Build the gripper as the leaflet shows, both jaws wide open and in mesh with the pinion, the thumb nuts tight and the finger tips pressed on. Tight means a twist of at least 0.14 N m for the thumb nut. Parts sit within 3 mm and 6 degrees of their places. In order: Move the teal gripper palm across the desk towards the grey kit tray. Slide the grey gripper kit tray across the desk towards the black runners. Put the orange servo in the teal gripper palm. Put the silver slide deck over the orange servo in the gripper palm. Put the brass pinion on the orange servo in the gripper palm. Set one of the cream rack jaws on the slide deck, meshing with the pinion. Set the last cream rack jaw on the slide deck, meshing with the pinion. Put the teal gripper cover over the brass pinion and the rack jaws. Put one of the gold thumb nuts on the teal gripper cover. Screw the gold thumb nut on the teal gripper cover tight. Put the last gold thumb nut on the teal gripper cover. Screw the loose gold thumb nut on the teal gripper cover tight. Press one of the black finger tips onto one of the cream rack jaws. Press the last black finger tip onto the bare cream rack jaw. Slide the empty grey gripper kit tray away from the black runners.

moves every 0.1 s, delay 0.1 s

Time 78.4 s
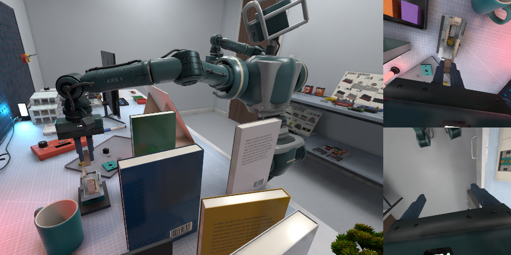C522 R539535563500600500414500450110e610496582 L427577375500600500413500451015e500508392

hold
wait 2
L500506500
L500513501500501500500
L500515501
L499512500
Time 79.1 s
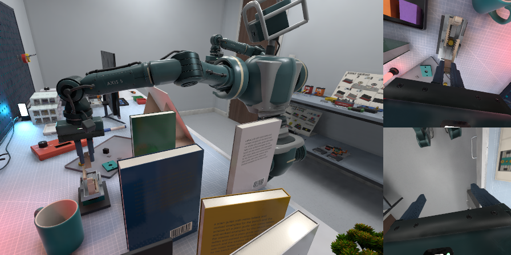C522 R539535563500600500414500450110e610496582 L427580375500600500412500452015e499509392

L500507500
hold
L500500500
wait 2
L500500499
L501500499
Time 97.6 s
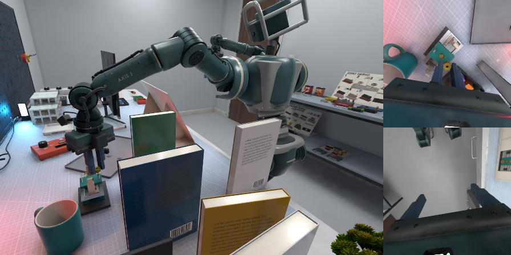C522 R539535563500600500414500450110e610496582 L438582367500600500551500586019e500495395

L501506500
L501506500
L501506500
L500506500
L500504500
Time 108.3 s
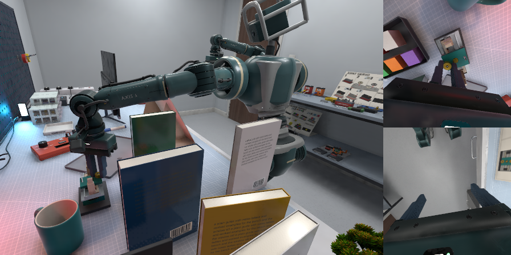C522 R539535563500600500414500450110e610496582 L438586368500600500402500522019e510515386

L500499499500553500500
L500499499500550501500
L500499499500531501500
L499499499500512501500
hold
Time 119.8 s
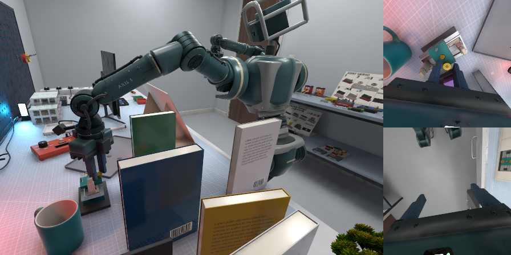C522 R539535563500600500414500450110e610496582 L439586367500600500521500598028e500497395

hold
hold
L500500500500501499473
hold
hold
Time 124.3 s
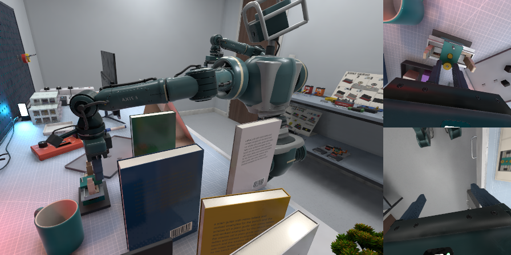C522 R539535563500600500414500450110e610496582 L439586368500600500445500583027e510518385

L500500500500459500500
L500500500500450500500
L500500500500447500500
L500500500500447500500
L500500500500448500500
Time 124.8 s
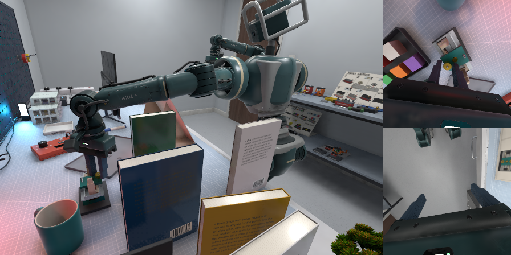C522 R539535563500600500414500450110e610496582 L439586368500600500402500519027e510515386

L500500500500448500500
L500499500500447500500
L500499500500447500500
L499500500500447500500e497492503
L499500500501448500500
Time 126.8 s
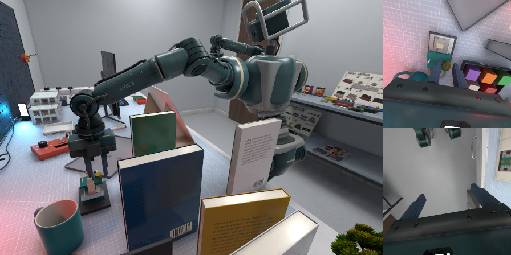C522 R539535563500600500414500450110e610496582 L439586367500600500584500554027e503501392

L500501500500447500500
L500500500500448500500
L500500500500448500500
L500500500500451500500
L500500500500469500500
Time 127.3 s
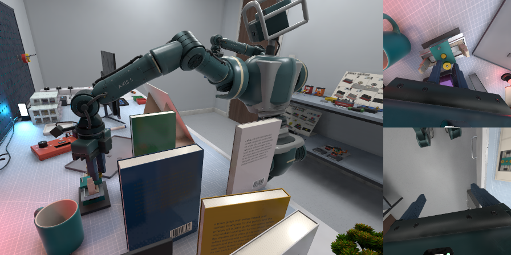C522 R539535563500600500414500450110e610496582 L439586367500600500503500600027e500497395

L500500500500489500500
hold
hold
L500500500500500500473
hold
hold
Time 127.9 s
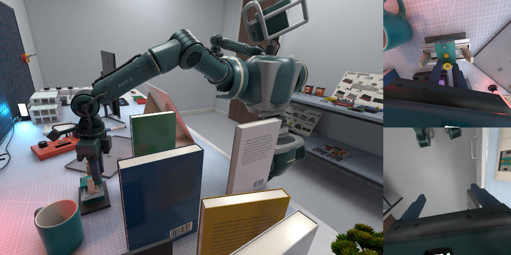C522 R539535563500600500414500450110e610496582 L439586367500600500484500599022e499496396

hold
L500500500500502500500
L500501500500508500500
L500501500500517500500e501501500
L500502500500533500500
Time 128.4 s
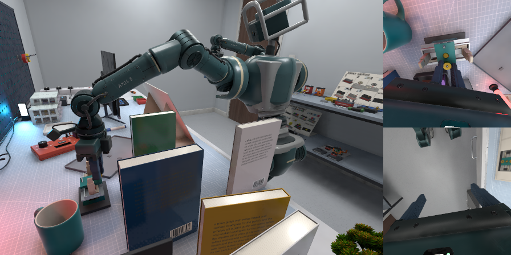C522 R539535563500600500414500450110e610496582 L439586367500600500489500599019e499496396

L500502500500548500500
L500501500500555501500
L500501500500557501500
L500501500500557500500
L500501500500556500500
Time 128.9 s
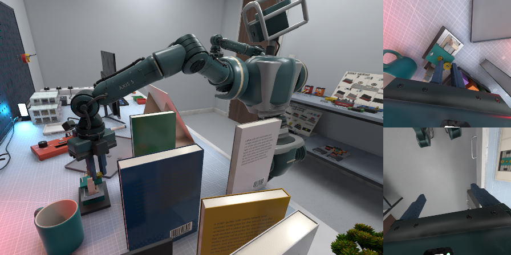C522 R539535563500600500414500450110e610496582 L439586367500600500567500574019e502499393

L500502500500556500500
L500502500500556500500e504508495
L500501500500556500500
L500501501500556500500
L500502500500556500500
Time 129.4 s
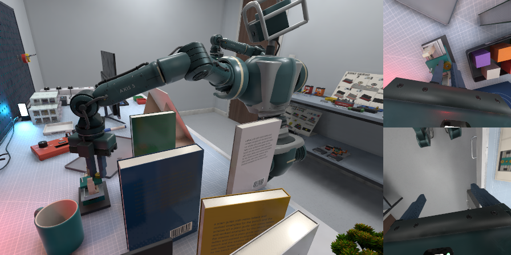C522 R539535563500600500414500450110e610496582 L438586367500600500598500480019e505504390

L500502500500556500500
L500501500500557500500
L500501500500557500500
L500501500500556500500e503505498
L500501500500556500500
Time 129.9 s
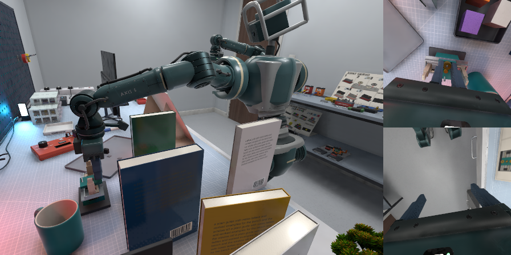C522 R539535563500600500414500450110e610496582 L438586367500600500532500405019e508509387

L500501500500556500500
L500501500500556500500
L500501500500557500500
L500501500500557500500
L500501500500557500500
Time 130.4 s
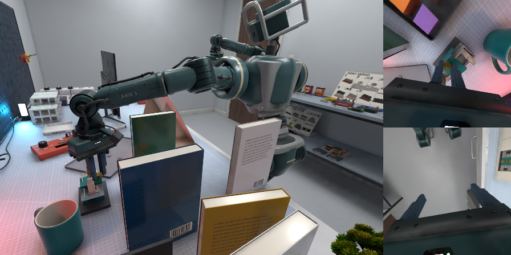C522 R539535563500600500414500450110e610496582 L438586368500600500435500424019e509512386

L500501500500557500500
L500501500500557500500
L500501500500554500500
L500501500500534500500
L500501500500513500500
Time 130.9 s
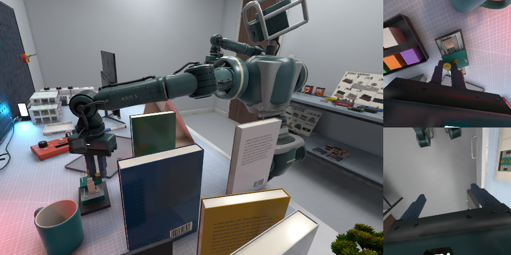C522 R539535563500600500414500450110e610496582 L438586368500600500401500516019e510516385

hold
hold
hold
L500501500500522500500e499499500
L500501500500540500500
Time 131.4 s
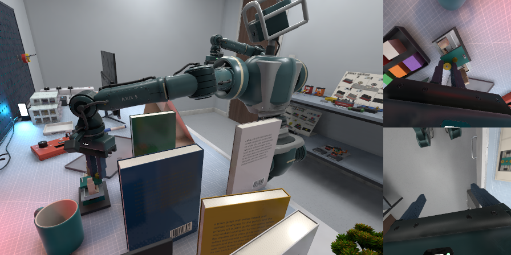C522 R539535563500600500414500450110e610496582 L438587368500600500405500530019e510516385

L501501500500531500500
hold
hold
L500501499500501500500
hold
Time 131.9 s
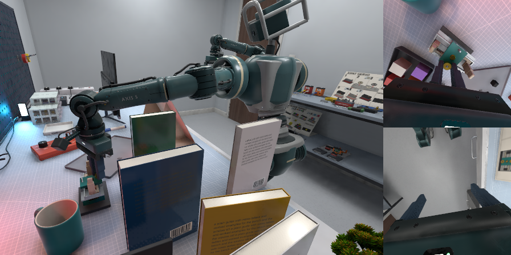C522 R539535563500600500414500450110e610495582 L439587368500600500421500561019e510516385

hold
L500501500500500500516
hold
hold
hold
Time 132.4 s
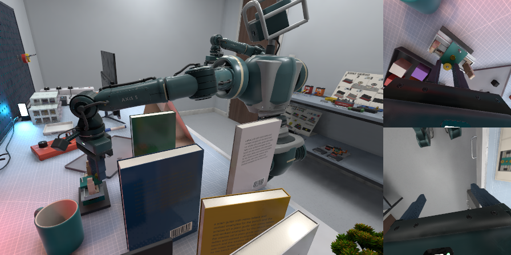C522 R539535563500600500414500450110e610495582 L439587368500600500422500562033e510517385

L500497500
L500489499
L500478501500498500500
L499467508500491500500
L499460517500482500500
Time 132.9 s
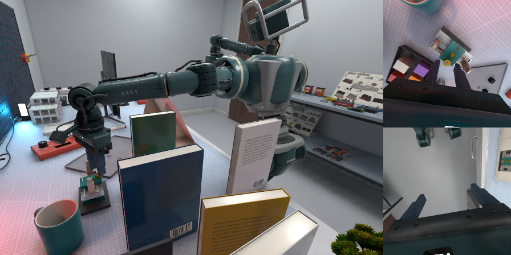C522 R539535563500600500414500450110e610495582 L439580368500600500420500560035e511514385

L498463530499475500500
L497470541499472500500
L497478547500470500500
L498485548500469500500e496482507
L499493550499469500500
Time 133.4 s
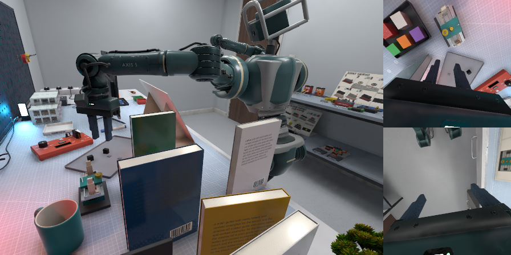C522 R539535563500600500414500450110e610495582 L436564388499600499401500515035e512504387

L501500552499469500500
L503506554500469500500
L504512553501469501500
L506516551501469501500
L509519548501469501500
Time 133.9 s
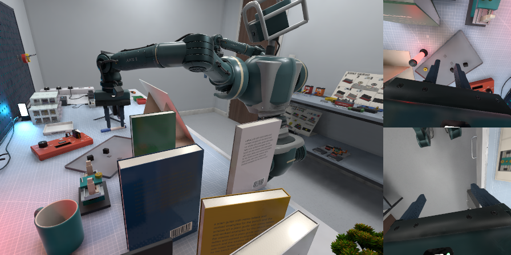C522 R539535563500600500414500450110e610496582 L437566416500600497409499460035e507498391

L511521548501469500500
L512523546502469500500
L513527544502469500500
L514531540501469501500
L512537532501469500500
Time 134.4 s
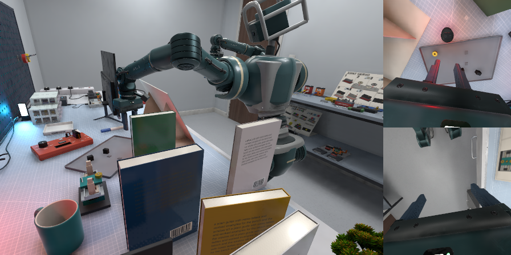C522 R539535563500600500414500450110e610496582 L442579440500600499445499417035e499497396

L509540523501471500500
L505535513501479500500
L502525505501488500500
L500512501501494500500
L500504500
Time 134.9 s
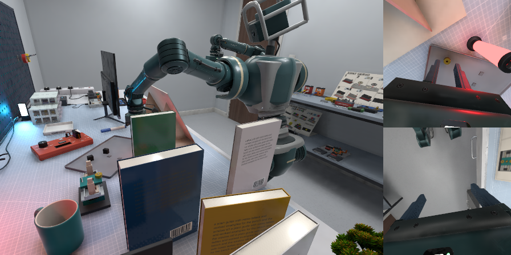C522 R539535563500600500414500450110e610496582 L445596449501600500480500402035e489501401

hold
hold
hold
L499506500
L499512500499500501500
L499515500
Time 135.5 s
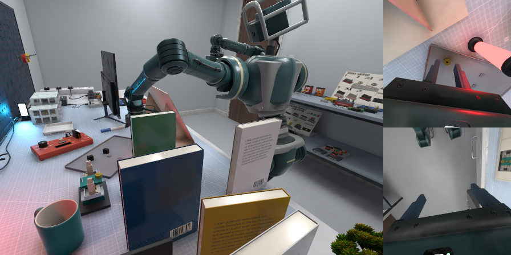C522 R539535563500600500414500450110e610496582 L445597449500600501481501402035e489501402

L499514500
L499509500
hold
hold
hold
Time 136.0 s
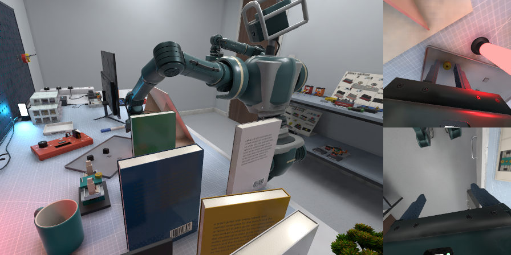C522 R539535563500600500414500450110e610496582 L444603449500600500481499402035e486503403

L500499500500500500465
hold
hold
hold
hold
hold
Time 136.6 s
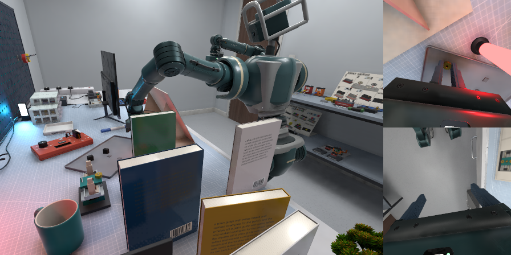C522 R539535563500600500414500450110e610496582 L444603449500600500481499402019e486503403

L500495500500499500500
L500485499500497500500
L498473494500490500500e513493490
L494464485501480500500
L490460476501473501500
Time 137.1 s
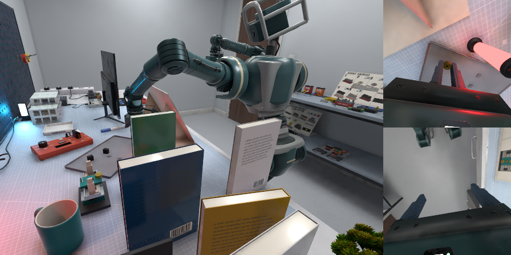C522 R539535563500600500414500450110e610496582 L444594447499600500492500400019e489501401

L488461470501471501500
L486464467501470501500
L484467465501470502500
L484470463501470502500
L486473461501470501500
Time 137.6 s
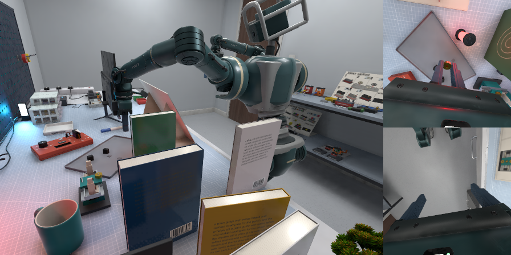C522 R539535563500600500414500450110e610496582 L437575430497600501545502411019e501493396

L487477458502470501500
L489482455502471501500
L489486453501471500500
L489490452501470499500
L489494451501470499500
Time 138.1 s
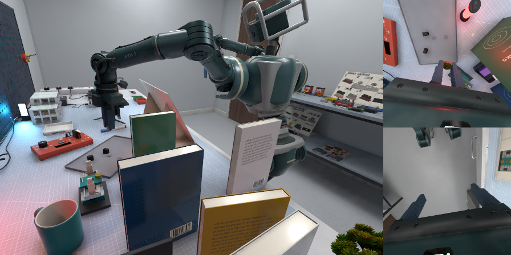C522 R539535563500600500414500450110e610496582 L431564405495600502586505449019e507490394

L491497450500471498500
L493499450500471498500
L493501450500470498500
L494506451500470498500
L496512453499471498500
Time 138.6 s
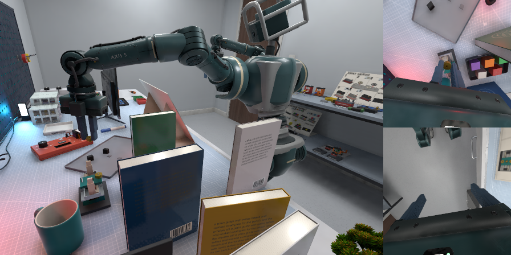C522 R539535563500600500414500450110e610496582 L428563378498600501600502502019e502494395

L499522459499471499500
L501533470499472499500
L501535482499479499500
L500530493499490500500
L500519499
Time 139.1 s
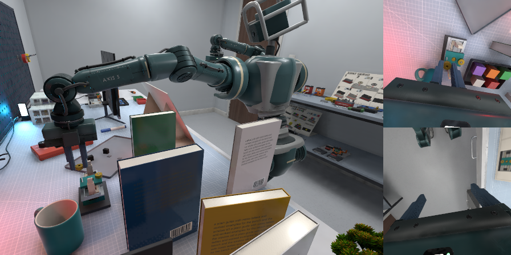C522 R539535563500600500414500450110e610496582 L429578362500600501588500547019e495506396

L501508500
hold
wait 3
L500501500
L500503499500499500500
L500505499
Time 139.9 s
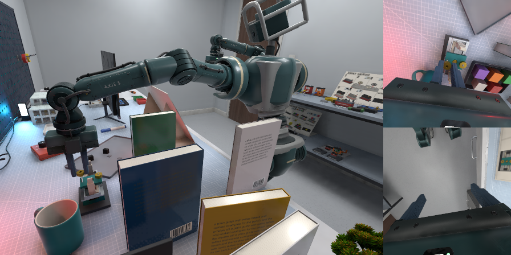C522 R539535563500600500414500450110e610496582 L429581362500600500588500547019e494508395

L500506500
L500507500
L500507500
L500507500
L501506500
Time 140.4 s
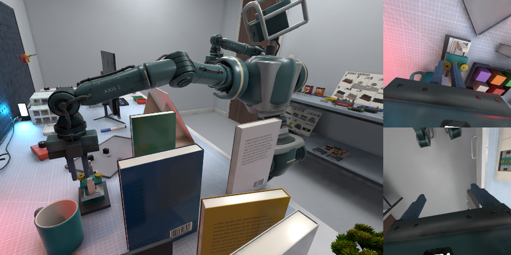C522 R539535563500600500414500450110e610496582 L429584362500600500588500548019e494510395

L501504500
hold
hold
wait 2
L501503500500523499500
L501503500500546499500
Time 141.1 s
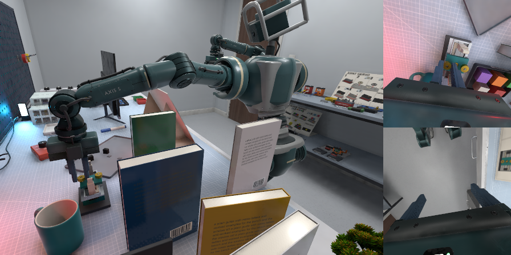C522 R539535563500600500414500450110e610496582 L429585362499600500589501545019e494510395

L501502500500556499500
L501502500500557499500
L501503500500557499500e501504499
L501503500500557499500
L501503499500557499500
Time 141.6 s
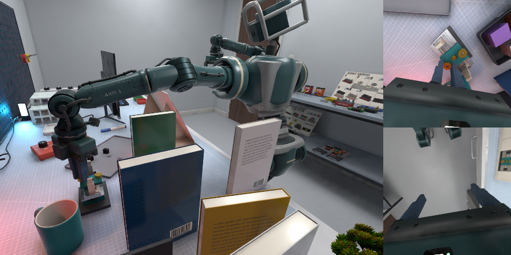C522 R539535563500600500414500450110e610496582 L428585362500600500585500448019e495513394

L501502499500557499500
L501502499500557500500
L501503499500557500500e502502499
L501502499499557500500
L501502499499557500500
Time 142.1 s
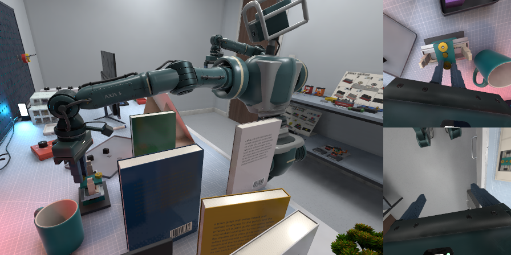C522 R539535563500600500414500450110e610496582 L428586362500600500497500400019e496515393

L501502499500557499500
L501502499500557499500
L501502499499557500500
L501502499500557500500
L501502499500557500500
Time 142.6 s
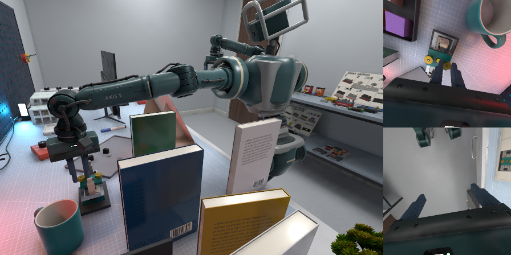C522 R539535563500600500414500450110e610496582 L429586363500600500412500452019e496517392

L501502499500557500500e502500500
L501502499500557500500
L501502499499557500500
L501502499499557500500
L500502499500553500500
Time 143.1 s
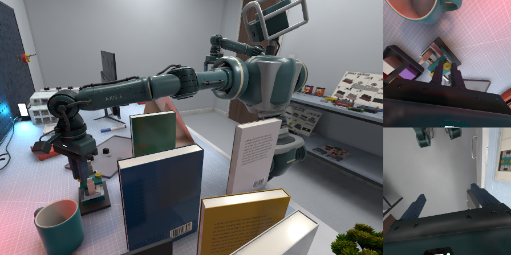C522 R539535563500600500414500450110e610496582 L429586362500600500414500551019e497518392

L500502499500534499500
hold
L500502499500503500500
hold
hold
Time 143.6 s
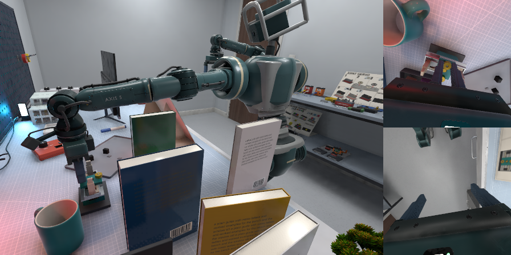C522 R539535563500600500414500450110e610496582 L429586362500600500442500581019e497520392

L500502499500500500514
L500502499500500500508
hold
hold
L500500500500499500500
L500500501500492500500
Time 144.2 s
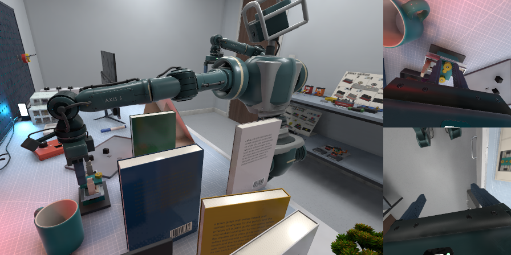C522 R539535563500600500414500450110e610496582 L429586362500600500442500581027e497520392

L500500502500483500500
L500500501500468500500
L500500500500454500500e500494501
L500500500500448500500
L500500501500447500500
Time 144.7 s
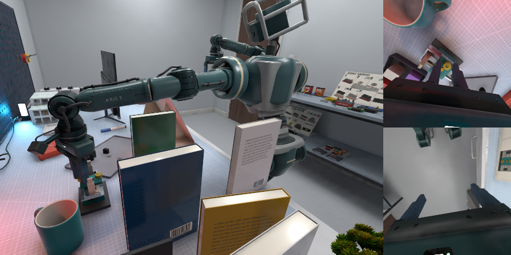C522 R539535563500600500414500450110e610496582 L429586363500600500412500547027e497519392

L500500501500447500500
L500500500500447499500
L500500500500447499500
L500500500500447500500
L500500499500447500500
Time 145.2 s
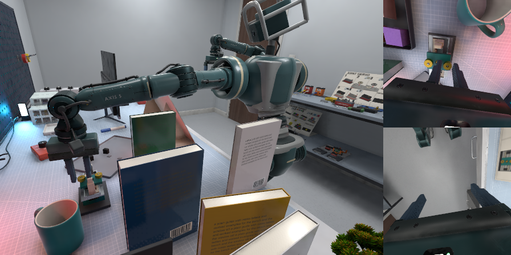C522 R539535563500600500414500450110e610496582 L429586363500600500412500453027e496518392

L500500499500446500500e498495502
L500501500500446500500
L501500500500447500500
L500500500500447500500
L500500500500446500500
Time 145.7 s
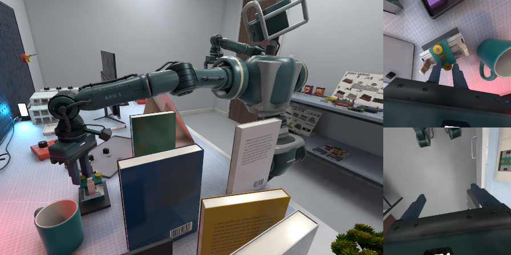C522 R539535563500600500414500450110e610496582 L428586362500600500491500400027e496516393

L500500500500447500500e498495502
L500499500500447500500
L500499500500447500500
L500500500500446500500
L500501500500447500500
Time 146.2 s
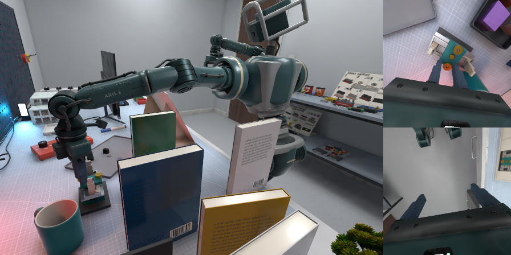C522 R539535563500600500414500450110e610496582 L428586362500600500578500438027e495514394

L500500500500447500500e497494503
L500500500500447500500
L500500500500447500500
L499500500500447500500
L500500500500447500500
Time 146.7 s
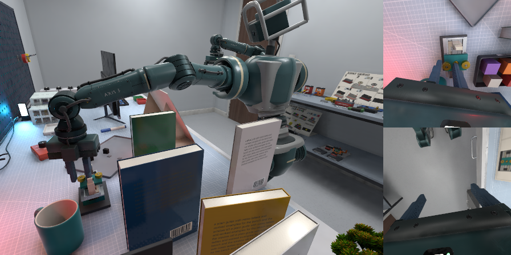C522 R539535563500600500414500450110e610496582 L429586362500600500595500531027e494511395

L500500500500447500500e498494504
L500500500500446500500
L500499500500446500500
L500500500500450500500
L500500500500469500500
